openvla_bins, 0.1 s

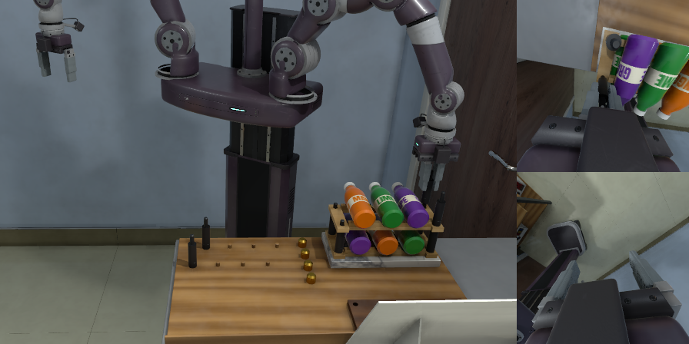R -600 -293 1522, -4 90 44, -89 -23 40, 94. L 421 30 1250, -3 89 45, -100 0 -8, 19. Base. Camera 752, 4 -90 -44

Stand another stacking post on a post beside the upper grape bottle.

128 128 128 128 128 128 255 128 130 128 128 128 128 0 128 128 128
